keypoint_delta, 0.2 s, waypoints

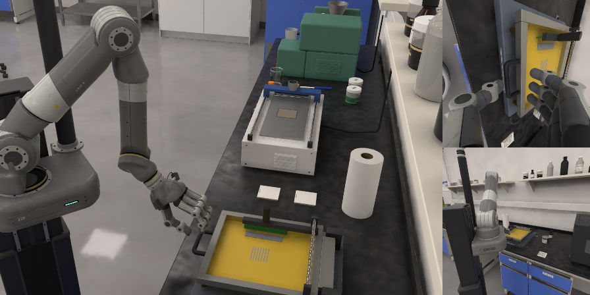R -72 950 1165, 63 76 -15, 73 -64 -24, 49, tips 0 -36 175, 30 35 177, 0 36 178, -30 36 177. Camera 1083, 1 50 87, 100 -1 0

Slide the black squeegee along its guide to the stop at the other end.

R529463506482506516475525493t500501501i500498501m500497500r500498500
